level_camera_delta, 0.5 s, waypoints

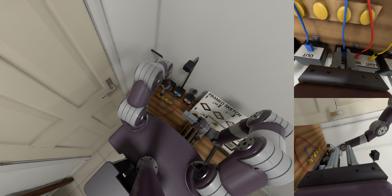R 245 661 215, -73 1 68, -1 -100 0, 24. L 197 878 533, 28 91 30, -73 0 68, 16. Base. Camera 932, 0 90 44, 100 0 0

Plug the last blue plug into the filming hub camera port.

R501500500501499500500 L501498500501502499484 B500500500
